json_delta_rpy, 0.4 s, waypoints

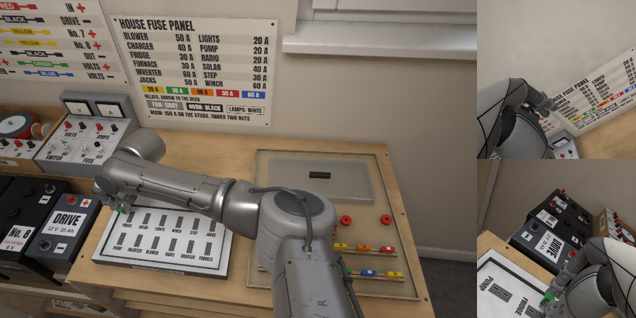R 630 139 87, -1 0 -100, 12 99 0, 1, tips 17 41 134, 23 59 136, 6 58 135, -11 47 60. L 688 71 619, 0 0 -100, -100 0 0, 104, tips 9 10 133, 25 -112 135, 7 -113 135, -11 -113 131. Base. Camera 257 -187 711, 65 4 -76, 2 -100 -3

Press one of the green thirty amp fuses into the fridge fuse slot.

{"right": {"position": {"x": 0.0, "y": 0.0, "z": -4.0}, "rotation": {"roll": 0.8, "pitch": 0.2, "yaw": 0.9}, "grip": 0.00, "thumb": {"thumb_x": -4.0, "thumb_y": 26.0, "thumb_z": -11.0}, "index": {"index_x": -1.0, "index_y": -18.2, "index_z": -7.7}, "middle": {"middle_x": -0.3, "middle_y": -11.5, "middle_z": -6.0}, "ring": {"ring_x": 0.0, "ring_y": 0.1, "ring_z": 0.0}}, "left": {"position": {"x": 0.1, "y": -0.8, "z": -0.1}, "rotation": {"roll": 0.0, "pitch": -0.1, "yaw": 0.0}}, "base": {"forward": -0.1, "left": 0.8, "turn_left": 0.0}}
